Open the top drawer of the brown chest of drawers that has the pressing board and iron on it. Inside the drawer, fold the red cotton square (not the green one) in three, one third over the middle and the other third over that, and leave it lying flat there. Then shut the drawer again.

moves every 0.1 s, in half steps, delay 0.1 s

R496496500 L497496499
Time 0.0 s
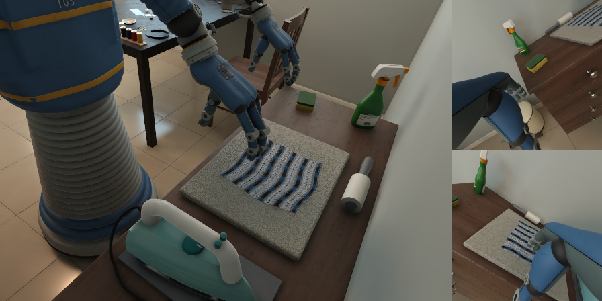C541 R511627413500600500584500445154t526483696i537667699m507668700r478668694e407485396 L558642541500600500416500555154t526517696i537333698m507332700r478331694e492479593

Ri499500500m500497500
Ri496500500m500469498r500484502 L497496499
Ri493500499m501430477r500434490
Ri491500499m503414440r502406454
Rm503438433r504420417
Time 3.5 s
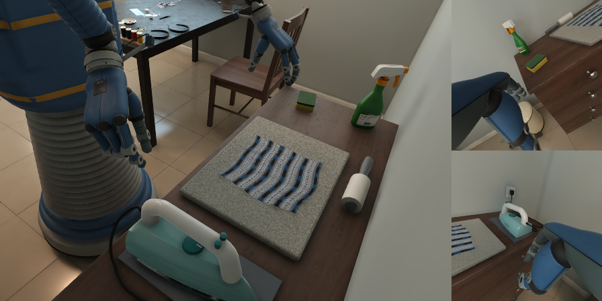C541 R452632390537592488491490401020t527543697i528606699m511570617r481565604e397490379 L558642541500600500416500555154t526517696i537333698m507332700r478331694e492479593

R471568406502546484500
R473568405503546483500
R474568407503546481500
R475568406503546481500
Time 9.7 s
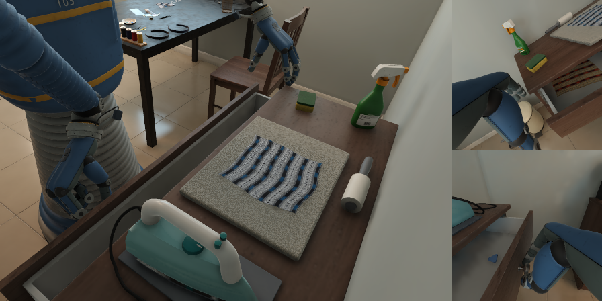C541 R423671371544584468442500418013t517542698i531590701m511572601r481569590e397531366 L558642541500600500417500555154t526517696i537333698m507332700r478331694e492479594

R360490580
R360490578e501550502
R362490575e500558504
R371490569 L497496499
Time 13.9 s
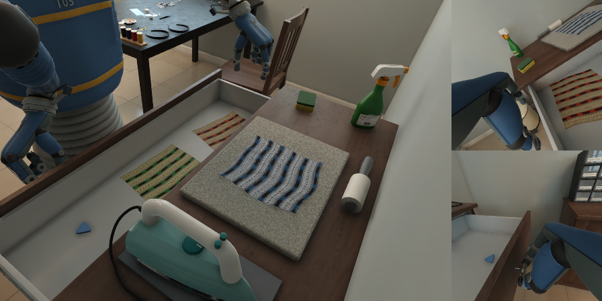C541 R383672396543585468441499419016t524538699i531587700m511572601r481569590e403553377 L535640537501600500416501554066t526490699i526365700m510430620r482435607e488470588

L406504369t500498500
L409504370503502507500t501496500i501508500m500500498r500500498
L409504370502502505500t500500499i500502500m501500500r499500500
L409504370t500497500i500501500m500500501
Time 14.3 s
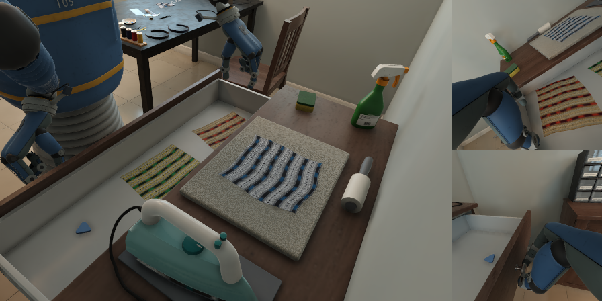C541 R383672396543585468441499419016t524538699i531587700m511572601r481569590e403554377 L521641518498600503416497554057t527484698i527372700m510430619r482435606e489467561

R489486505 L408504368502502504500t499500500i500499500r500500501
L408504368502502504500t500496500i500499500
L408508368501502506500t500497500
L409522374
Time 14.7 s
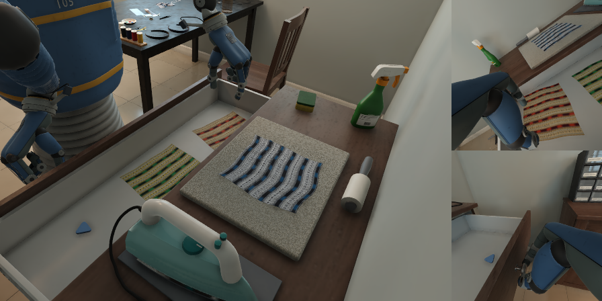C541 R383672396543585468441499419016t524538699i531587700m511572601r481569590e403554377 L508642499496600504416494554055t526481698i527371700m510430620r482435607e483467536

L411542384500502504500
L417572408
L426600432
L434622460
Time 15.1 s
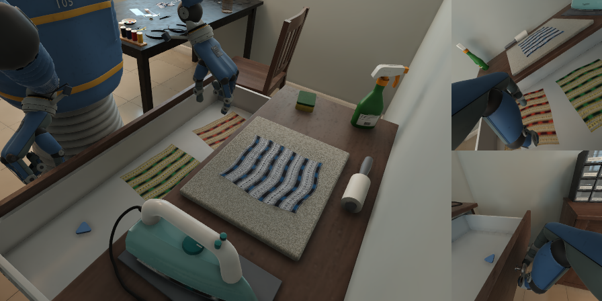C541 R383672396543585468441499419016t524538699i531587700m511572601r481569590e403553377 L496649482494600505416492554054t527480698i527371700m510430620r482435607e476471515

L445630479498500501500
L459620492
L472602497e537618475
L483578501e533594490
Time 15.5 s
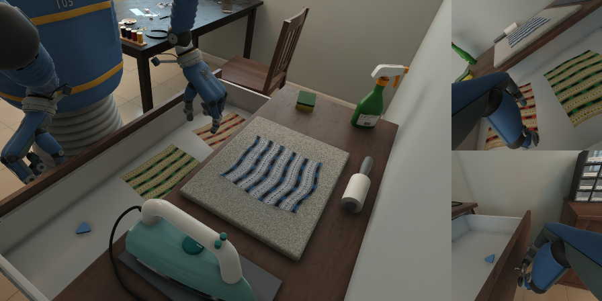C541 R383672396543585468441499419016t524538699i531587700m511572601r481569590e403553377 L487668477493600506416491554054t527480698i527371700m510430620r482435607e478490502

L492560501e524574494
L497536503
hold
L499506503
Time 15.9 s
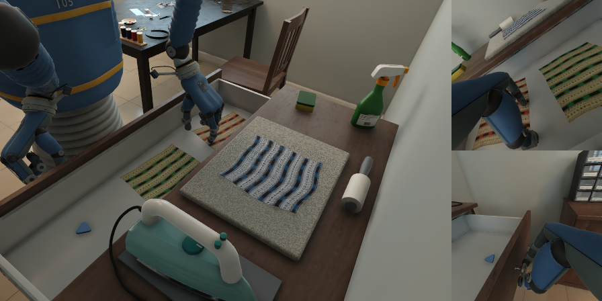C541 R383672396543585468441499419016t524538699i531587700m511572601r481569590e403554377 L486677477494600505416492554053t527480698i526371700m510430620r482435607e482502500

hold
hold
hold
L491502489i500498500
L484502474
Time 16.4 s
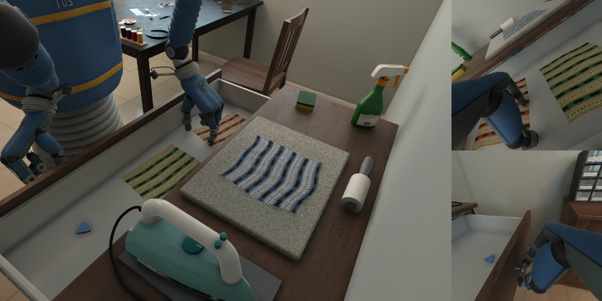C541 R383672396543585468441499419016t524538699i531587700m511572601r481569590e403553377 L486677477494600504416493554053t527480698i526372700m510430620r482435607e482503500

L479502457
L474502446i501498500
L471502441i501498500
L470502439
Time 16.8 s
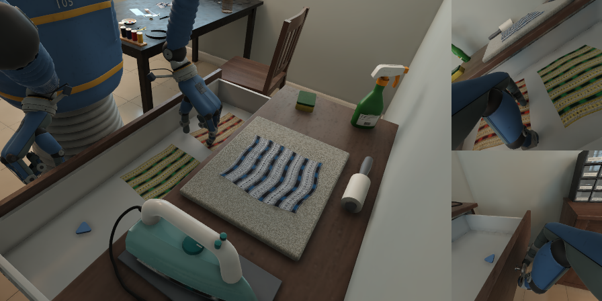C541 R383672396543585468441499419016t524538699i531587700m511572601r481569590e403553377 L484677472495600504416493554054t527480698i526371699m510430620r482435607e479503496

L470502439
L473498444t500496500i501504501e479502477
L478484460i501504500m500500499r500500499
L487466480498504501500t501487499i502513500m500500496r500500496
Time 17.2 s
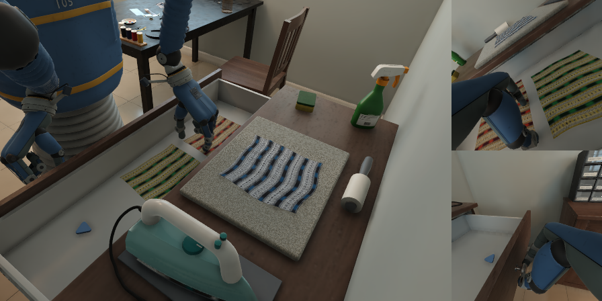C541 R383672396543585468441499419016t524538699i531587700m511572601r481569590e403553377 L481677463495600504416493554053t527479698i526371699m510430620r482435607e473502489

L501448497496508495500t501477497i503523497m500501495r500500495
L511434510491510489500t501477496i502523497m500501495r500500495
L514438516489512485500t499508501i499492501m500500503r500500504
L513450514488510488500m500500504r500500505
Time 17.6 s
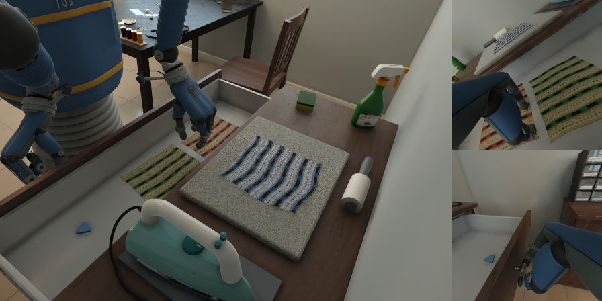C541 R383672396543585468441499419016t524538699i531587700m511572601r481569590e403553377 L480672461497600503417495556020t528458696i529393697m510431615r482435602e472498490

L509468511491508491500t499518502i498483502
L505482506m500499502r500500501
hold
hold
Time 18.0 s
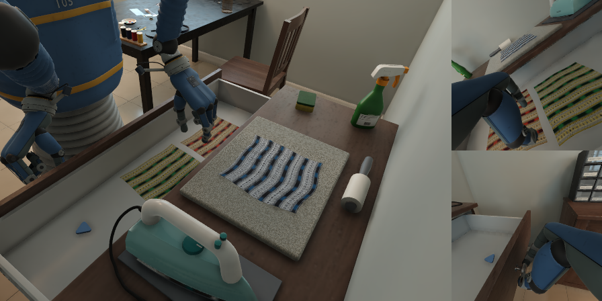C541 R383672396543585468441499419016t524538699i531587700m511572601r481569590e403553377 L482666462503600498420503560046t527475698i527376700m510430619r482435606e474495494

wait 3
L497494503
L496494506
hold
hold
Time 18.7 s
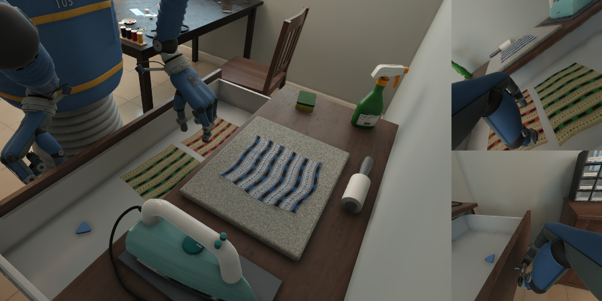C541 R383672396543585468441499419016t524538699i531587700m511572601r481569590e403553377 L482665462503600498420503560047t527475698i527375700m511430620r482435607e474494494

L499496503
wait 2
L497514497500502500500
L493534494501504502500
L490550491501506502500
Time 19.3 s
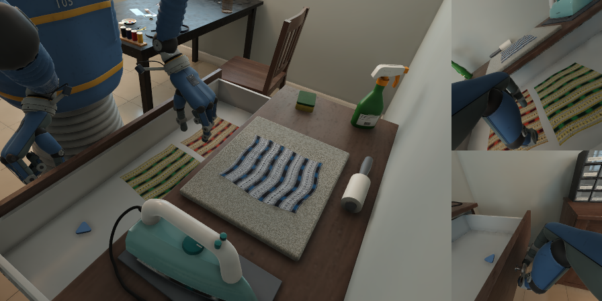C541 R383672396543585468441499419016t524538699i531587700m511572601r481569590e403553377 L482666462503600498420503560047t527475698i527375700m511430620r482435607e474494494

L490556491501506502500
L490550493498506501500
L494542496
L496534500
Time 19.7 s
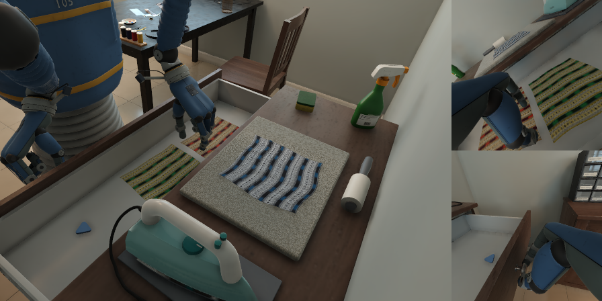C541 R383672396543585468441499419016t524538699i531587700m511572601r481569590e403553377 L480674460501600499422502563047t527475698i527375700m511430620r482435607e475502492

L499528503
L499520503
hold
hold
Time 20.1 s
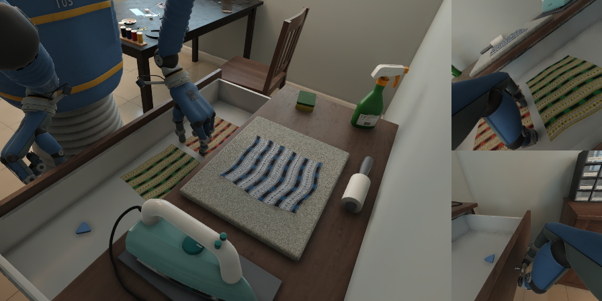C541 R383672396543585468441499419016t524538699i531587700m511572601r481569590e403553377 L480678460501600498423502563048t527476698i527375700m511430620r482435607e476507491

hold
Lt500495501
Lt500496501i500503500
Lt500494500i500505500
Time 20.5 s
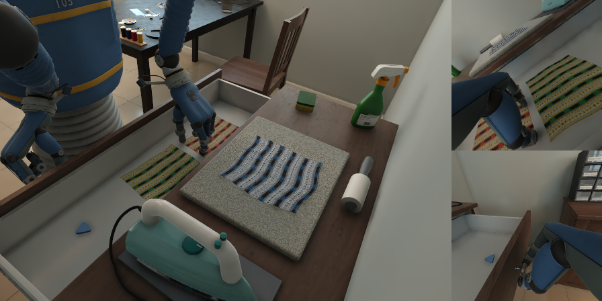C541 R383672396543585468441499419016t524538699i531587700m511572601r481569590e403553377 L480678460500600499423501563047t526475698i527375700m511430620r482435607e476507491

hold
L501506502t500492499i500504499m500500499r500500499
Lt501487499i501508499m500501495r500500495
Lt501483498i501512498
